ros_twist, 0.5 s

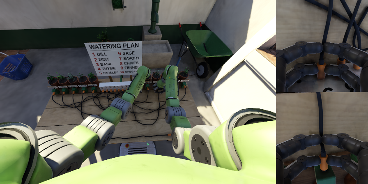R 543 -212 45, -4 21 -98, 3 98 21, 0, tips 19 -7 131, 18 7 132, -18 14 130, -18 -9 131. L 551 4 42, -5 31 -95, 1 95 31, 0, tips 18 8 131, 18 -7 131, -18 -12 129, -18 11 129. Base. Camera 104 -6 764, 52 -3 -85, -6 -100 0

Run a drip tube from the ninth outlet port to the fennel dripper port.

right_twist: {linear: {x: 0.013, y: 0.000, z: 0.000}, angular: {x: 0.00, y: 0.00, z: 0.00}}
right_gripper: {position: 0.000}
right_thumb: {thumb_x: 0.000, thumb_y: 0.000, thumb_z: 0.000}
right_index: {index_x: 0.000, index_y: 0.000, index_z: 0.000}
right_middle: {middle_x: 0.000, middle_y: 0.000, middle_z: 0.000}
right_ring: {ring_x: 0.000, ring_y: 0.000, ring_z: 0.000}
left_twist: {linear: {x: -0.001, y: 0.000, z: 0.000}, angular: {x: 0.00, y: 0.00, z: 0.00}}
left_gripper: {position: 0.000}
left_thumb: {thumb_x: 0.000, thumb_y: 0.000, thumb_z: 0.000}
left_index: {index_x: 0.000, index_y: 0.000, index_z: 0.000}
left_middle: {middle_x: 0.000, middle_y: 0.000, middle_z: 0.000}
left_ring: {ring_x: 0.000, ring_y: 0.000, ring_z: 0.000}
cmd_vel: {linear: {x: -0.001, y: 0.000}, angular: {z: 0.000}}
